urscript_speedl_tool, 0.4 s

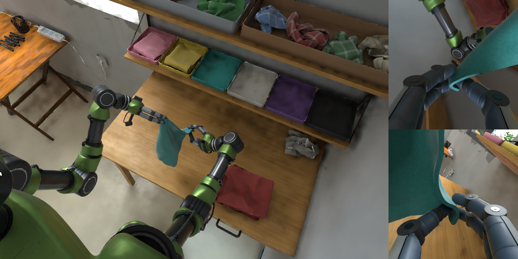R -2 1036 600, -66 22 71, 44 -66 61, 0, tips 0 -8 147, 12 7 148, -12 7 148. L -120 847 542, 91 25 -32, 1 76 64, 0, tips 0 7 146, 12 -4 148, -12 -5 146. Base. Camera 2017, 1 86 50, 100 -1 0

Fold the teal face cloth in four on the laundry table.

speedl(in_tool([-0.012, 0.055, -0.044, 0.04, -0.07, -0.50]), a=5) # right
rq_move(255) # right
set_thumb([0.000, 0.000, 0.000]) # right
set_index([0.000, 0.000, 0.000]) # right
set_middle([0.000, 0.000, 0.000]) # right
speedl(in_tool([0.068, -0.016, 0.026, -0.43, -0.28, 0.30]), a=5) # left
rq_move(255) # left
set_thumb([0.000, 0.000, 0.000]) # left
set_index([0.000, 0.000, 0.000]) # left
set_middle([0.000, 0.000, 0.000]) # left
set_base([0.000, 0.000, 0.000])
